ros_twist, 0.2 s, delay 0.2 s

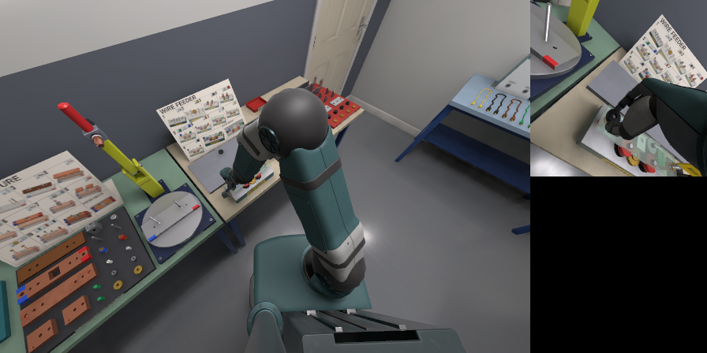R 416 318 105, -2 0 -100, 78 63 -1, 13, tips 16 27 124, 16 66 125, 6 45 62. Base. Head -2 57. Camera 10 171 804, 54 -1 -84, -3 -100 0

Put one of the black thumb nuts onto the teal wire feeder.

twist: {linear: {x: 0.000, y: 0.000, z: 0.000}, angular: {x: -0.02, y: 0.00, z: 0.01}}
gripper: {position: 0.015}
thumb: {thumb_x: -0.008, thumb_y: -0.074, thumb_z: 0.017}
index: {index_x: -0.009, index_y: 0.067, index_z: 0.017}
middle: {middle_x: 0.000, middle_y: 0.000, middle_z: 0.000}
cmd_vel: {linear: {x: 0.000, y: 0.000}, angular: {z: 0.00}}
head: {pan: 0.00, tilt: 0.00}
